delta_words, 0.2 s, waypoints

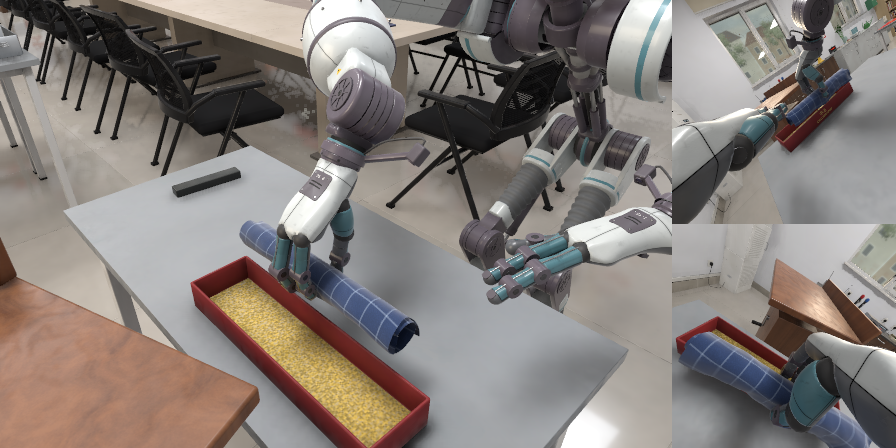R -34 477 589, 1 100 0, -74 1 -67, 36, tips 21 25 154, 30 81 155, 5 81 155. L 281 470 509, -35 93 -13, 88 37 30, 35, tips 73 -128 92, 38 -177 120, 6 -189 126. Base. Camera 1363, -1 55 84, 100 2 0

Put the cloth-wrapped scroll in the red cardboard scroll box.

R left 9 down 1 near 15 tipaway 0 close 15t501518497i500489497m500493498 L right 0 close 1t500500500i500501501m500500501 B500500500
